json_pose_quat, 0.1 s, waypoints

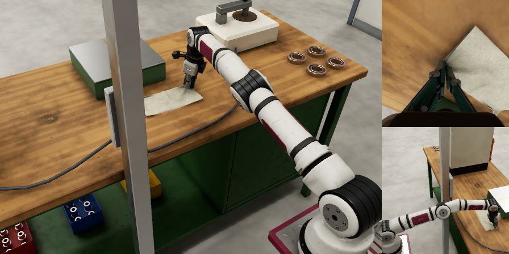R 227 -798 926, -1 -26 -97, 81 56 -17, 2. Camera 891 238 1775, -41 -63 -66, -85 53 3
{"arm": {"position": [0.227, -0.798, 0.926], "rotation": [0.053, 0.451, 0.883, -0.121], "gripper": 0.002}}

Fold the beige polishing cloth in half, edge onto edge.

{"arm": {"position": [0.226, -0.798, 0.928], "rotation": [0.054, 0.451, 0.883, -0.121], "gripper": 0.020}}
